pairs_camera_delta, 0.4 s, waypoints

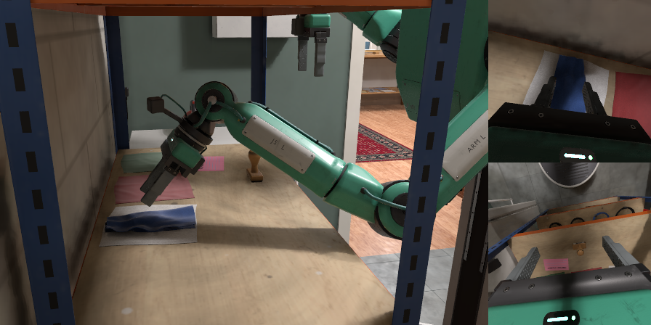R 157 -223 1039, 0 95 31, 18 30 -94, 110. L -177 56 809, -62 78 10, -24 -30 92, 47. Camera 367, 0 -95 -31

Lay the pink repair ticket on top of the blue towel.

R: position x=+0 y=+0 z=+1 | L: position x=+16 y=-39 z=+87 rotation rx=+15.3 ry=-14.2 rz=-16.8 grip=+47
